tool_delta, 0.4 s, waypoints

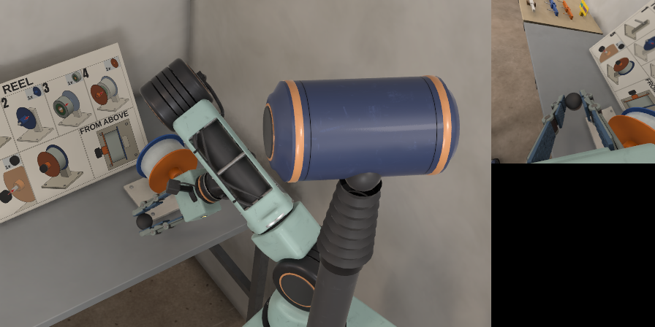R -124 1359 1166, -70 71 12, -39 -51 77, 34. Base. Camera 2218, 5 71 71, 100 -7 0

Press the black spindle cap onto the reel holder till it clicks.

R472514473494494451490 B500500500
